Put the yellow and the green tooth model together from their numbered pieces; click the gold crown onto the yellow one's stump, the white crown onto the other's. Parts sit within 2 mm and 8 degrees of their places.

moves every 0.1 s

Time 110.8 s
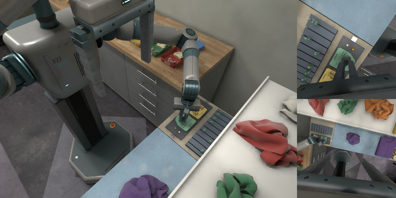C551 R487569322500600500435500424128e418541292 L547718386500600500400500510013e551639471

L498505500
hold
hold
L499499500
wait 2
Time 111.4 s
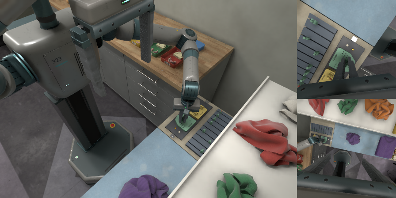C551 R487569322500600500435500424128e418541292 L547719386500600500400500510013e550640471

L499499501
L499499502
L499500502
hold
L499502501
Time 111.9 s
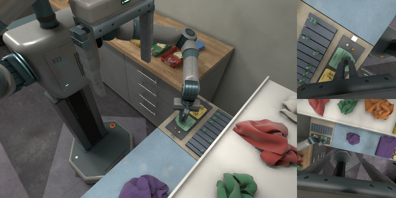C551 R487569322500600500435500424128e418541292 L547719387500600500400500510013e550640471

L499504500
L499506500
L499506500
L499506500
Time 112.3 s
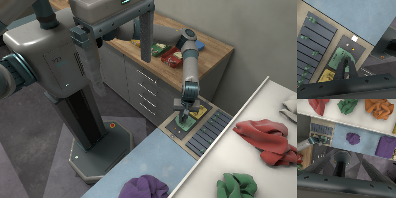C551 R487569322500600500435500424128e418541292 L547721387500600500400500510013e550641471

L499506500
L499505500
hold
hold
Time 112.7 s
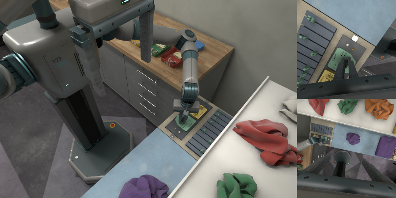C551 R487569322500600500435500424128e418541292 L547722387500600500400500510013e550642471

L499501500500500500515
hold
hold
hold
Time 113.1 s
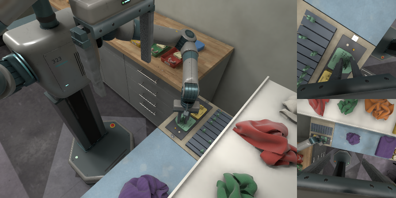C551 R487569322500600500435500424128e418541292 L547723387499600500400499510028e550642471

L498497500
L498493500
L499487499
L500480498
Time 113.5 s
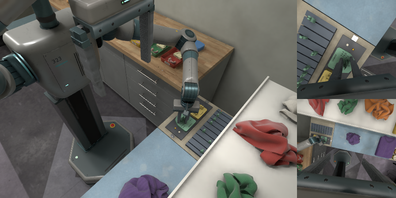C551 R487569322500600500435500424128e418541292 L547722387500600500400500510028e550641471

L501475495500502499500
L505477484499507499500
L511482470499513498500
L519490454498520497500
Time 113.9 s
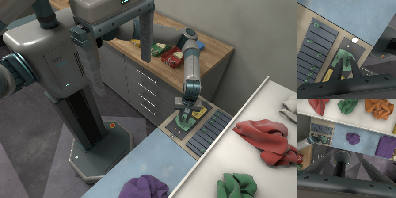C551 R487569322500600500435500424128e418541292 L549715384500600499401501515028e551639469

L525494440498526497500
L529497431498531496500e505498436
L531498426498533495500e503496431
L531498427498532494500
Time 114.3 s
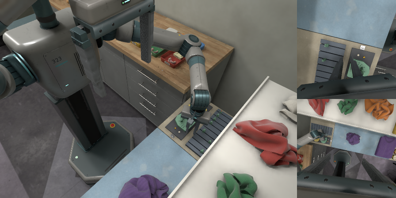C551 R487569322500600500435500424128e418541292 L557714364503600497410504543028e553639451

L529498432497530494500
L523500444498525495500
L518502458498519496500
L511505474499512497500
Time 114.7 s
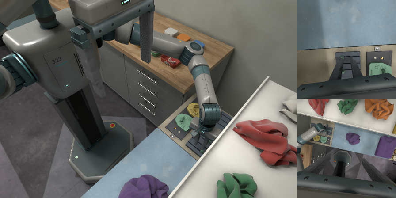C551 R487569322500600500435500424128e418541292 L564714347505600494424508565028e551638434

L506506486
L502505495
hold
hold
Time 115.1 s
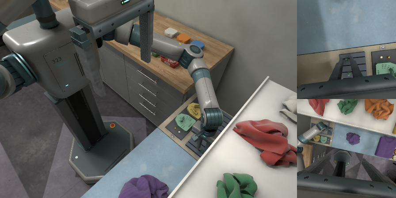C551 R487569322500600500435500424128e418541292 L566716342507600493430509570028e551639431

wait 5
L499499501
hold
hold
L499506500
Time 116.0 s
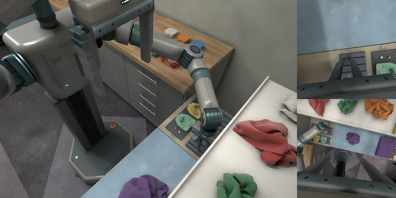C551 R487569322500600500435500424128e418541292 L567717342507600493430510570028e551639431

L499512500
L500518499
L500518500500500500496
L500514500
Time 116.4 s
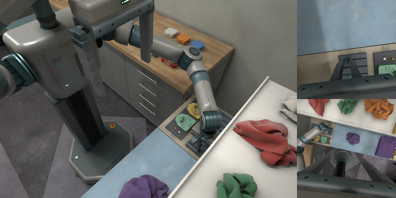C551 R487569322500600500435500424128e418541292 L567722342507600493430509570024e550641430

L500508500
L499504500
hold
hold
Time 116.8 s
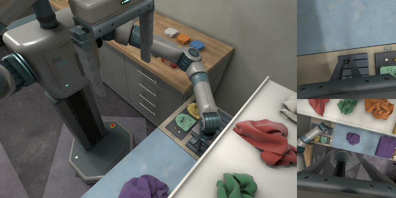C551 R487569322500600500435500424128e418541292 L567724342507600493430510570024e549642430

L499499500500500499496
hold
L499499500500500500494
hold
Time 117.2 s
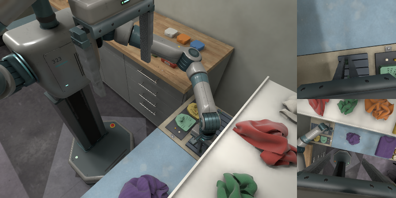C551 R487569322500600500435500424128e418541292 L567724342507599493430510570014e549642430

L499499500500500500495
hold
L499499500500500500495
hold
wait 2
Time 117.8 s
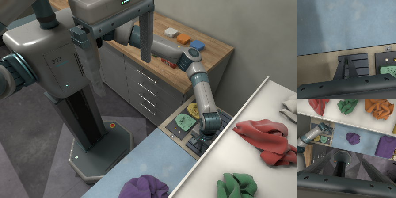C551 R487569322500600500435500424128e418541292 L567724342507600493430510570013e549642430

L499493500
L499486501
L498476503500498500500
L495470509500494500500
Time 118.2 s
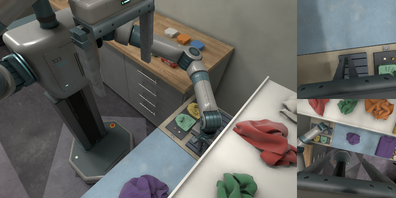C551 R487569322500600500435500424128e418541292 L567720342507600493429510570013e550641430

L488469523500482502500e507488522
L480472541500469504500e508490537
L471482561500455506500e506498554
L465490576501444507500e503502566
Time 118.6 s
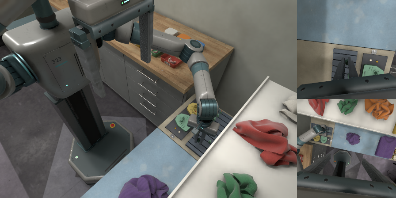C551 R487569322500600500435500424128e418541292 L563712351506600494414509550013e552638440

L462497583502439507500
L463499581503439507500
L467504569503448506500
L474507552503460505500
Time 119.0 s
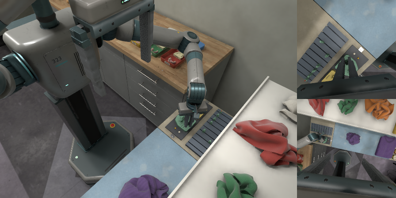C551 R487569322500600500435500424128e418541292 L552712378502600498401501485013e552640462

L483513533502475503500
L491516517
L495517506501494501500
L498514502
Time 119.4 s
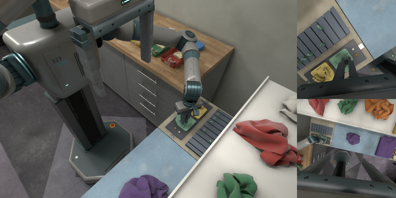C551 R487569322500600500435500424128e418541292 L549716383500600500405500469013e550642468

L498509500
hold
L498501500
hold
hold
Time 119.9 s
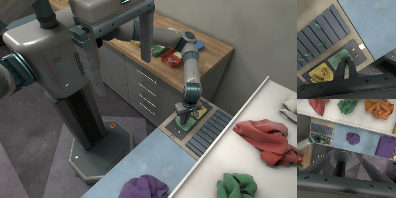C551 R487569322500600500435500424128e418541292 L549719384499600500405500468013e550643468

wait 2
L498499501
hold
L498500501
L498501501
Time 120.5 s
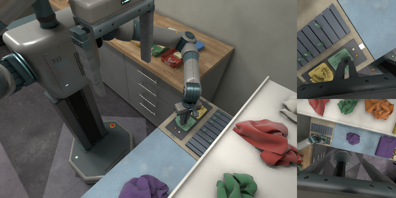C551 R487569322500600500435500424128e418541292 L548719384499600500405500468013e550643468

L498503501
L499504500
L499505500
L499506500
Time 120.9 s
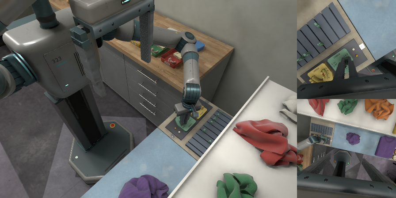C551 R487569322500600500435500424128e418541292 L548720384499600500405499468013e550644469

L499507500
L499505500
L499503500
hold
hold
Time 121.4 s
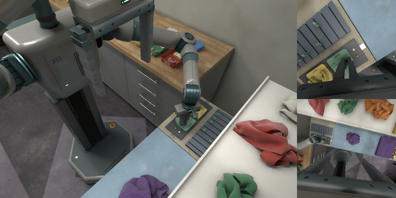C551 R487569322500600500435500424128e418541292 L549722384499600500405500468013e549645468

L498501500500500499515
hold
L498500500
hold
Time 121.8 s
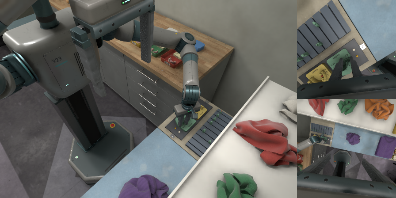C551 R487569322500600500435500424128e418541292 L548723384500600500405500468028e549645468

L499495500
R497499500 L499490500
L500483500500502500500
L502476500500504500500
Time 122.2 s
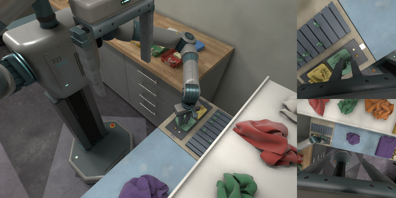C551 R487569322500600500435500424128e418541292 L548721384500600500405500468028e549644469

L513476500500512500500
L529480500500524500500
L545487501500536500500e508477494
L557493501500546500500
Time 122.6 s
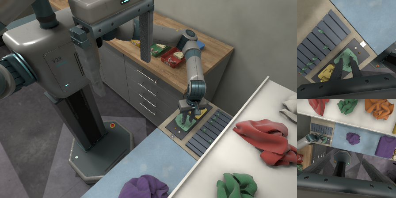C551 R487569322500600500435500424128e418541292 L553715384500600500402500482028e551640469

L564496501500552500500
L566498501500555500500
L566498501500555499500
L557500501500548499500
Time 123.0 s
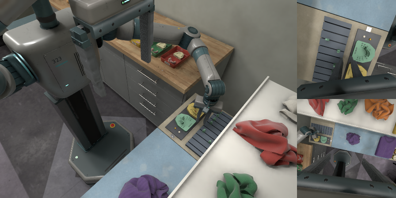C551 R487569322500600500435500424128e418541292 L575714384499600500409499542028e553635465

L547502501499539499500
L530505500499525499500
L516506500
L506504500500506498500
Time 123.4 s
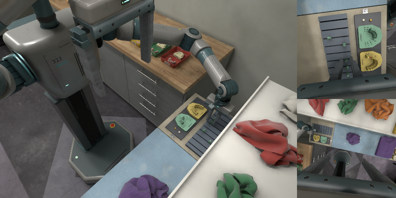C551 R487569322500600500435500424128e418541292 L587716384499600500428499569028e553634461

L501502500
hold
hold
L498499500500500500500
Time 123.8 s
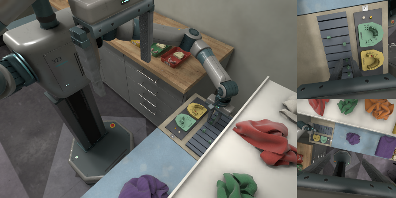C551 R487569322500600500435500424128e418541292 L588717384500600500429500571028e553634461

hold
L498502500
L498509500
L498515499
L499518499
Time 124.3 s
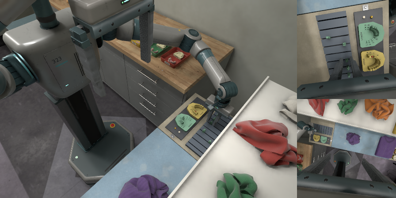C551 R487569322500600500435500424128e418541292 L588719384500600500429500571028e553636460

L499517500500500500496e499506493
L499512500
hold
hold
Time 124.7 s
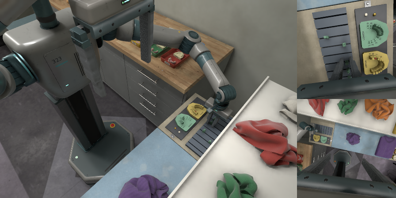C551 R487569322500600500435500424128e418541292 L588723384500600500429500571024e553637459

L499500500
L499499500500500500496
hold
hold
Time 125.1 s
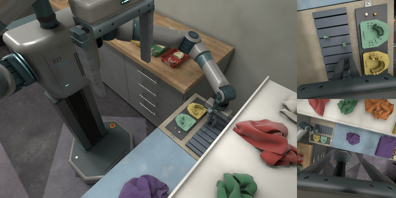C551 R487569322500600500435500424128e418541292 L588724384500600500429500571020e553637459

hold
L498498500500500499494
hold
L498499500500500500495
